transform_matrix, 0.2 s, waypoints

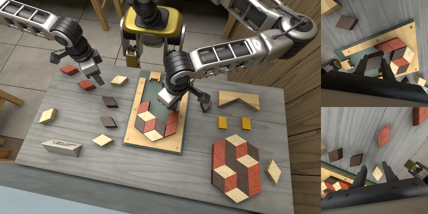R 340 -129 88, 7 6 -100, -79 -61 -10, 44. L 400 173 102, 0 1 -100, 82 -57 0, 37. Base. Camera 621 176 641, -34 -8 -94, -17 98 -2
right matrix: 0.612 -0.788 0.074 0.340 -0.791 -0.609 0.061 -0.129 -0.003 -0.096 -0.995 0.088; gripper: 0.044
left matrix: 0.567 0.823 0.002 0.400 0.823 -0.567 0.006 0.173 0.006 -0.001 -1.000 0.102; gripper: 0.037
base: 0.000 0.000 0.000

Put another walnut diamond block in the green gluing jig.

right matrix: 0.632 -0.774 0.036 0.322 -0.775 -0.631 0.039 -0.190 -0.007 -0.052 -0.999 0.087
left matrix: 0.520 0.854 0.003 0.400 0.854 -0.520 0.001 0.126 0.002 0.002 -1.000 0.097; gripper: 0.028
